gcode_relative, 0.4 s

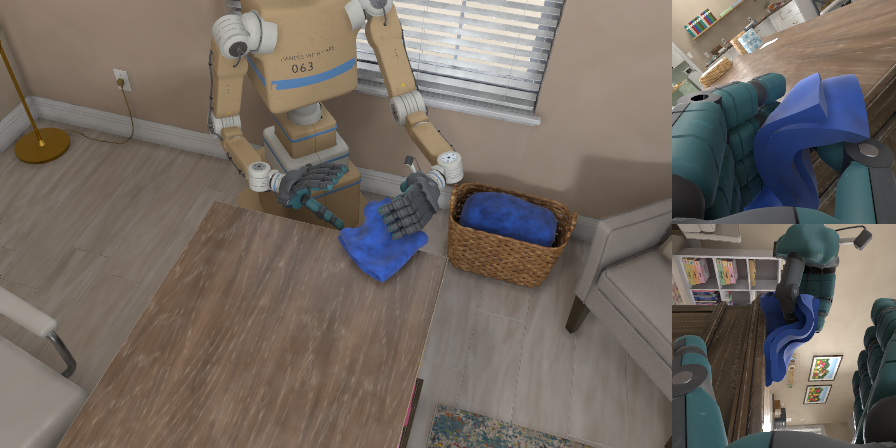R 534 -144 803, 82 57 8, -7 -3 100, 156, tips 0 -96 181, 43 93 184, 14 93 184, -14 93 184, -43 93 184. L 712 -64 848, 31 -95 -11, -81 -20 -54, 6, tips 0 23 181, 43 -9 184, 14 -9 184, -14 -9 184, -43 -9 184. Camera 1728 -751 2145, -61 31 -73, 45 89 0

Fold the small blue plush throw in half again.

T2 G91 G1 X-8.4 Y-0.4 Z-5.7 A4.7 B-14.2 C-2.0 S0.0
